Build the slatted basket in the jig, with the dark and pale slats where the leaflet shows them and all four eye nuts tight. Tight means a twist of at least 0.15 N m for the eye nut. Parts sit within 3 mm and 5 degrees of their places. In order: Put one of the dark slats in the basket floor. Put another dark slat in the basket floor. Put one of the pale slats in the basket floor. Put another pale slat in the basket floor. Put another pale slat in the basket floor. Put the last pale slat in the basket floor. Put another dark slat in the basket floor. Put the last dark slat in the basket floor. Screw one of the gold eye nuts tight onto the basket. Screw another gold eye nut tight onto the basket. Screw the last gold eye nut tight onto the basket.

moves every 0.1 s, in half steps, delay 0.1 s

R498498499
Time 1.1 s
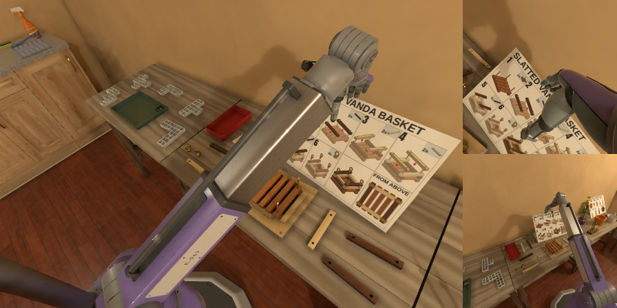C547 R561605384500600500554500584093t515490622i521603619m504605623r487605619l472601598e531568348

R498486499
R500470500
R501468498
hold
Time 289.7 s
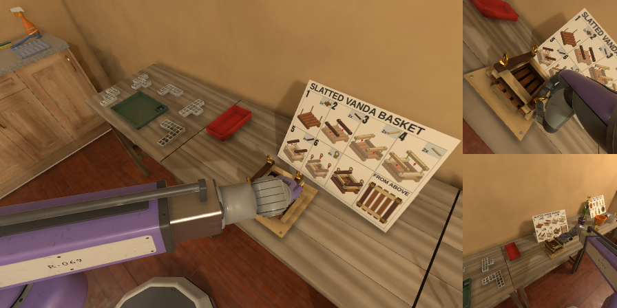C547 R513652340498600500565501576000t517538604i519559604m506536587r492531578l482532570e474595310

R496498499500596497500t501501499
R496498499500592497500t500503498i500497499m500500498r500500498l501500499
R497498500498594496500t501506497i501494497m500498496r500499496l502499497
R497498500497602498500t501506496i501493496m500498496r500499496l502499496
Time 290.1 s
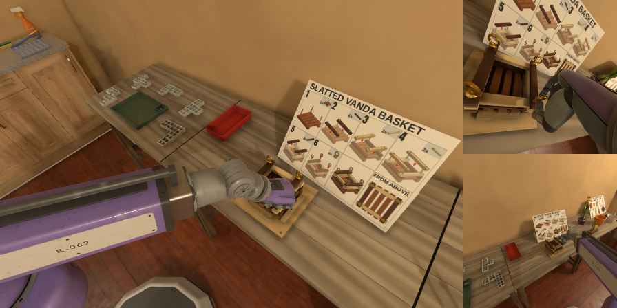C547 R513652340498600500597501525000t518538604i519559604m506536586r492531578l482532570e465595319

R498496499498610499500t501506497i501495497m500498496r500499496l502499496
R498496499498614499500t500504498m500498496r500499496l502499496
R498496499496618499500t500503498i500498499m500499496r500499496l501499496
R499498502496610499500t500502499i500500501m500499496r500499496l501500497
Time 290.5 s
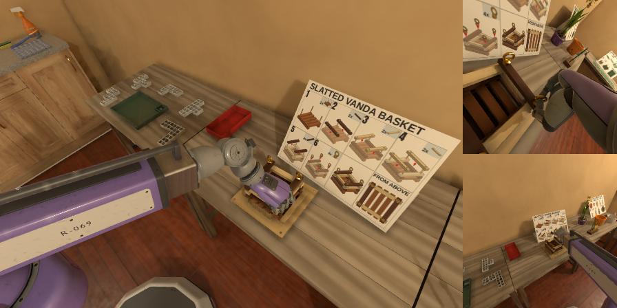C547 R512652340499600502586502449000t518540603i520555602m507533581r492530573l483530565e466596336

R499500502497590500500t500497501i499504503m500501505r499502504l499502505
R500500500497526500500t501492503i499509503
R501502498499454502500t500487502i498513504
R501502496499406502500t501484501i497517503m500501502r500500502
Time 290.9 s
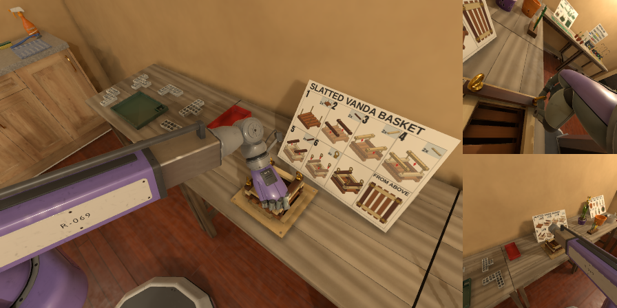C547 R512651340500600500551500414000t517537604i519559603m507534584r491531576l482531567e473596346

R502498494500386500500t500488501i498512501m500501501l500501502
R502498497501382498500i499506500m500502502r500500501l500501502
R501500498501384498500t500498500m500502502l500501502
R501500498501392498500m499502502
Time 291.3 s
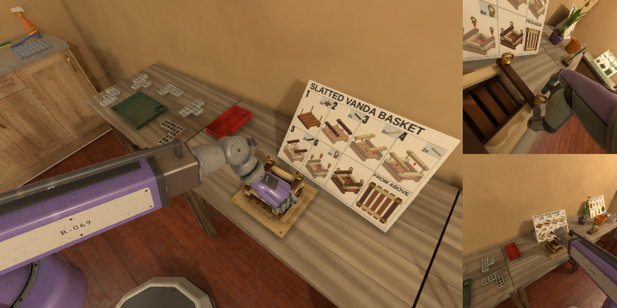C547 R512652339499600500594501466015t517523605i517573605m507535585r491531578l482532569e465596333

R503498500501402498500i500499500m499502503
R503498500501404498500l500500501
R503498500503404500500m500501502
R503498500503404500500
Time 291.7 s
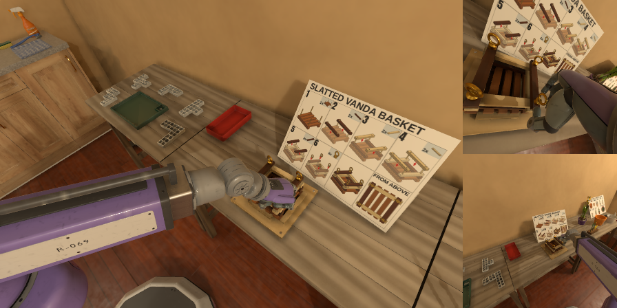C547 R513652340499600498592502540016t518523604i517573605m506536586r491532578l482532570e467595316

R503498502503398500500t500504500i501496500
R503498502503386500500t500505500i501495500m500500499
R502498504504382501500i501495500
R502498504503380502500t500503500i500495499
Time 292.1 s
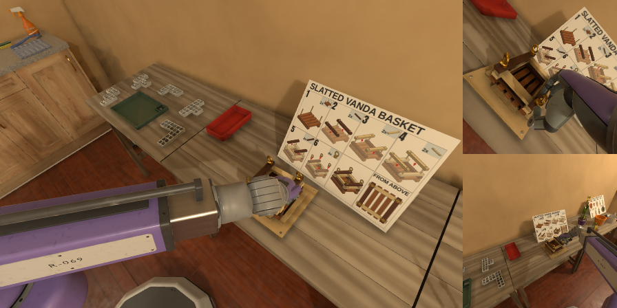C547 R513652340500600498540501592012t518526604i518569606m506537587r491532578l482532570e482596307

R502498504502378501500t500499500i500495499m500500501
R500498503500378503500t499497500i500495499m500500501
R499498502500388503500i501495499
R500498500500398503500t500498500i501495499
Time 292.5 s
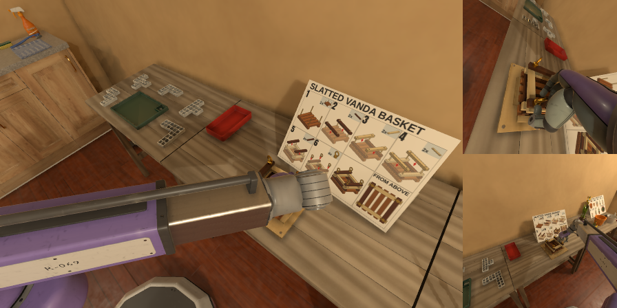C547 R513652341501600500446501584008t517526604i518563605m506536586r491532578l481532570e509597315

R500498500500432503500t500501500i500498500
R500498500499472502500t501507498i501496498m500499499r500499498l501500499
Rt501514495i502490494m500498496r500499496l501499496
Rt500501500i500498500m500500501r500499500l500500501
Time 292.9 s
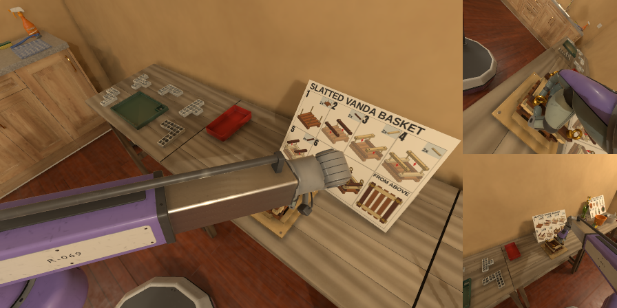C547 R514652341500600500417500556002t517529603i519558603m506536586r491531578l482532569e515597321

Rt500500502i499502502m500501502r500500501
Rt500500503i499504503l500501503
R500498500500522500500t500503501i500498500
R498500499500554500500t500505500i501496499
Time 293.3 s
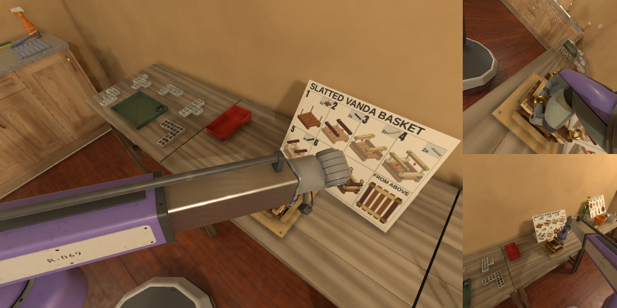C547 R514651341500600500417500556000t518533604i519557604m506536587r491531578l481532570e515597321

R498500496500578500500t500505500
R500498497500592500500t500505499
R500498497501600498500t500503499
R501498496501602498500t501508494i501492494m500499497r500499497l501500498
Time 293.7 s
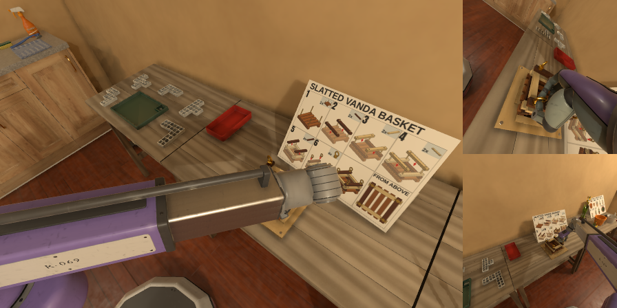C547 R514651341499600499464500593000t517537605i520554603m506536587r491531578l482532570e501596309

R498500496501604498500t503514490i503487490m500498496r500499496l502499496
R498500496501604498500t503517487i503485488m500498496r500499496
R497498498501594498500i502489491m500498496r500499496l502499496
R497498498500584497500t504517490m500498496r500499496l502499496
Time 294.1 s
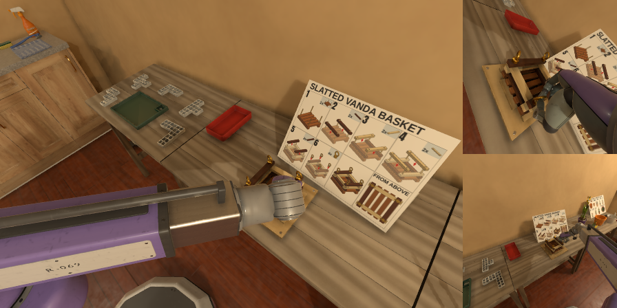C547 R514652340499600500529501596000t516540602i521549600m506535583r491530575l483531567e486596306

R497498498500558497500i503488490m500499496r500499496l501499496
R498498499i503488490m501499496r500499496l501499496
R500498500501506498500m501499496r500499496
Rt504513492i503489491m500499496r500499496l501500498
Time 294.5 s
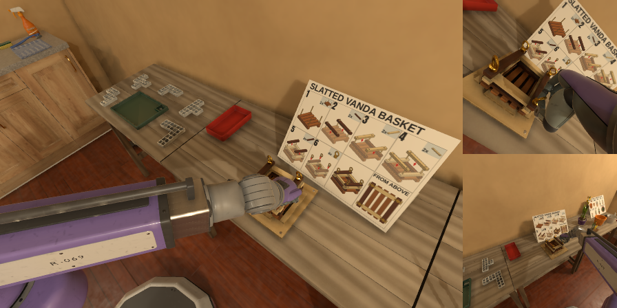C547 R513651340500600500565500576000t516543602i520550601m507533579r492529571l484530562e475596309

Rt503512492m500499496r500499496
Ri503490491m500500496r500500496l500501499
R498500499500524500500t504513492i503489491
R498500499499554502500t504513491i503489490m500501498l500501499
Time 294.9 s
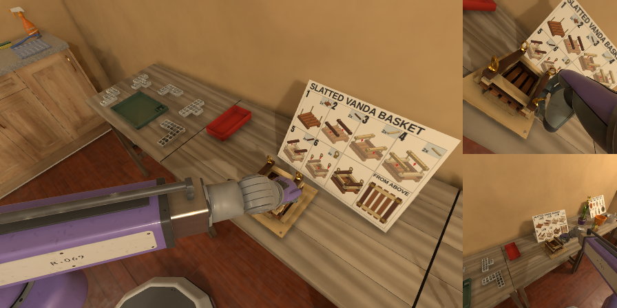C547 R514651340500600500565500576000t516543602i520550601m507532574r492528568l484530559e475596309

R496498499499576502500r500500497
R496500499498588499500m500500499
R494500501500592497500t504514491i503488490
R496500502498594499500t504515490i503487489m500500499r500501498
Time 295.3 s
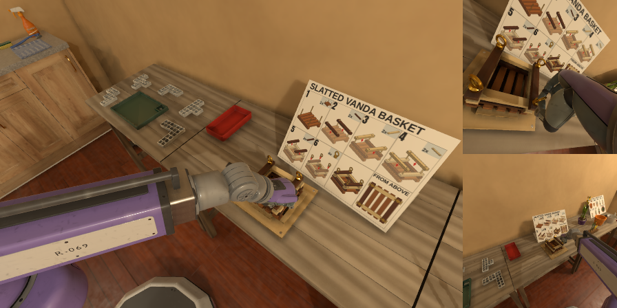C547 R513652340499600500596501527000t515543602i520550601m507533572r492528566l483531557e465595320

R496500502498600499500t505514490m500500499
R498500503498604499500t505513491i503488489r500501498
R499500502498602499500t505512492i503489490
R499502502498592499500
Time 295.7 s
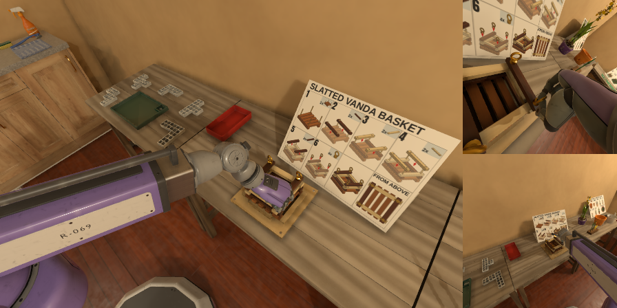C547 R512651340499600501590501457000t514544601i520550601m507533571r492529565l483531557e466596337

R497502500497572500500
R498498499497540500500t506507496i502493494m500500501l501500501
R498496499t507510495i503488490
Rm499500500
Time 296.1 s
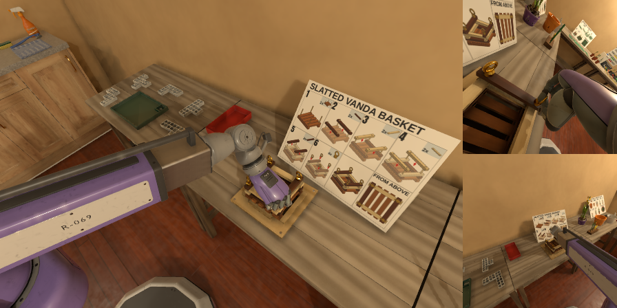C547 R512652340500600500565500424000t512548598i521548600m507533571r492529565l483531557e471596344

Rm500500499
R498498499500488500500t505506497i502493494l501500500
R497498498500458500500t501501499i500499499m501500500r500500499l500500501
R498498496500430500500t500499500i500501500m500500501r499500500l500500501
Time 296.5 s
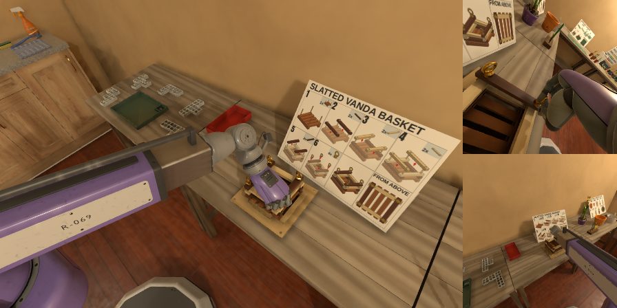C547 R512652340500600500570500429000t512547599i521547600m507533570r492529565l483531557e469596342

R498498496500414500500r499500500l500500501
R498498496500408500500t500499500i500501500r500500499l501500500
R501498496503412500500t500499500i500501500r500500499
R502498497501428498500
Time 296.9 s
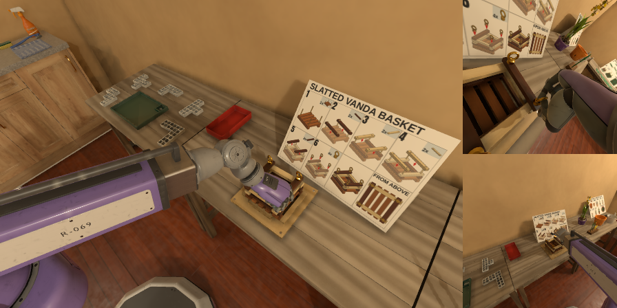C547 R512652340499600499597501475000t511545600i521549601m507533571r492529565l483531557e464596331

R501498496502460497500t501496500i499503501m500500502r500500501l500500502
Rt504492500i498510503m500501508r500500503l500500506
R501498498t505486503i497515504m500502509r500499506l500499507
Rt503486503i497516504m499503509r499502509l500501508
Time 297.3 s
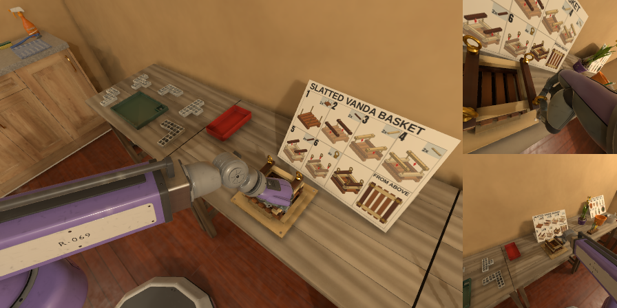C547 R513652339500600500600500508000t512540600i520553602m507533574r492529567l483531559e463596322

Rt502489504i498511502m499502507l500501505
Rt501494501i499505500r499502505
Rt501498501m500501503r500501503l500501502
R498496499t501500500m500501502l500501502
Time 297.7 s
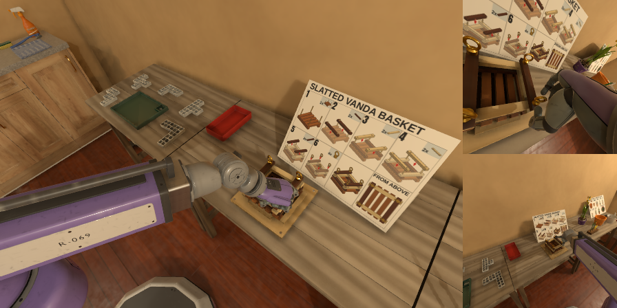C547 R513651339500600500600500508012t516525604i517570605m506535585r491531576l483531566e464596322

R498486499t501501500m500501502l500501504
R500474500t500500499i500501500
R503460500
R503446500t500497500i500503500
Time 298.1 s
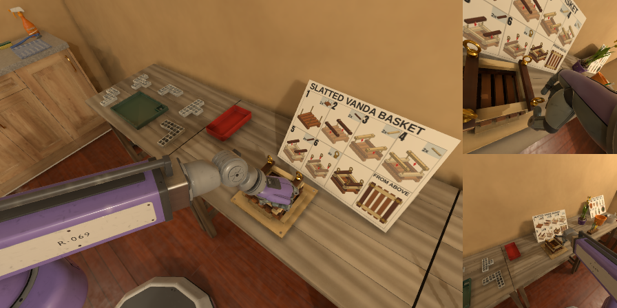C547 R513649339500600500600500508013t517525604i517570605m506536586r492531578l482532569e463593322

R502430501
R499420502l500500501
R498416499t499496502i499504500
R498420499t499498501i499502500
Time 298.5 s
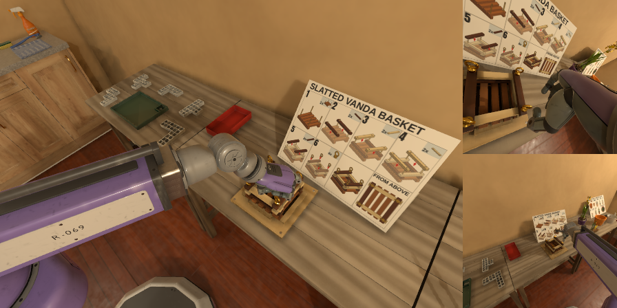C547 R513632340500600500600500507017t517523604i517573605m506536587r492532578l482532570e463578322

R500436500t499495502i499505500
R500456500t499493503i499507504
R500478500t499490508i499509509
Rt499489512i499511513
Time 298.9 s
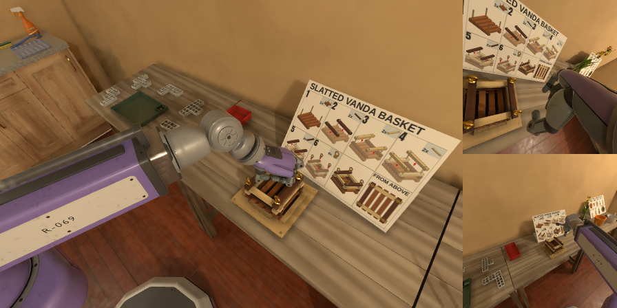C547 R513620339500600500600500508027t516516607i516580608m506536587r492532578l482532570e463571322

Rt500491512i500508512
Rt500495507i500504507
Ri500501502
hold
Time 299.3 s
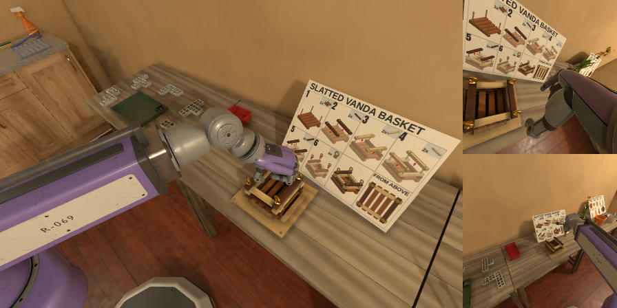C547 R513620340500600500600500508043t516505620i515590621m506536587r492532578l482532570e463571322

hold
hold
hold
hold
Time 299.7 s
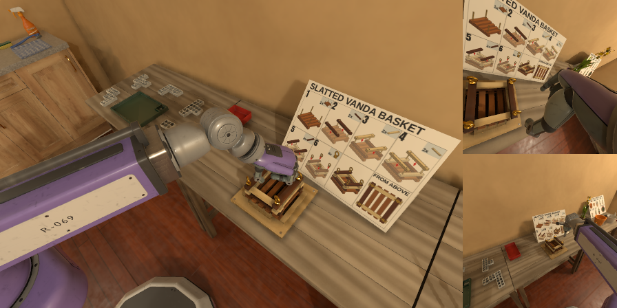C547 R513620340500600500600500508043t516506621i515590621m506536587r492532578l482532570e463571322

hold
hold
hold
hold
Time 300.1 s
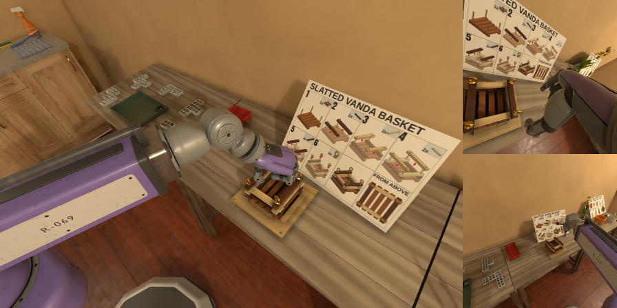C547 R513620340500600500600500508043t515505621i515590621m506536587r492532578l482532570e463571322

hold
hold
hold
hold
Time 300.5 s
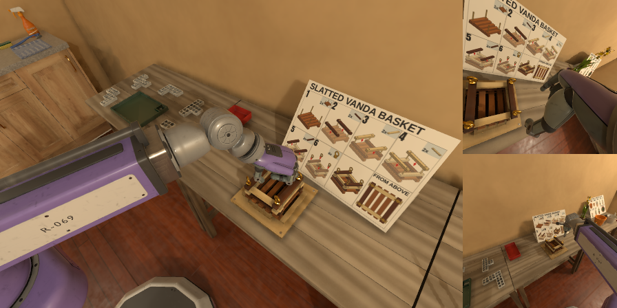C547 R513620340500600500600500508043t515505621i515590621m506536587r492532578l482532570e463571322

done
